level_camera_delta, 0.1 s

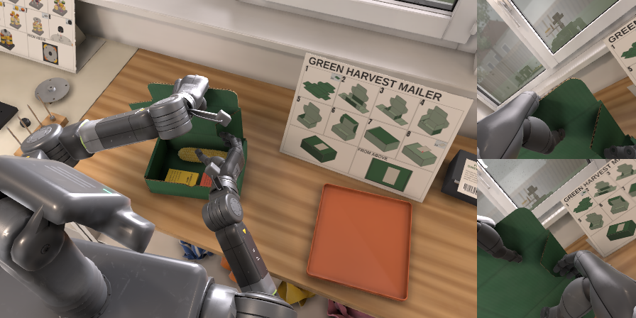R -91 812 600, -59 27 76, 79 0 61, 64, tips 15 6 125, 21 84 126, 4 87 126, -12 87 122, -28 90 109. L -108 730 669, 7 93 37, -15 38 -91, 0, tips 16 -37 123, 21 -49 125, 5 -50 124, -12 -50 121, -28 -75 110. Base. Camera 1728, -2 83 56, 100 3 0

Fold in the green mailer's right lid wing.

R533504460500490500501t500499499i500503500m500500500r499500500l500499500 L499506500500499500500t505465481i497526485m500505497r501507496l500500500 B500500500
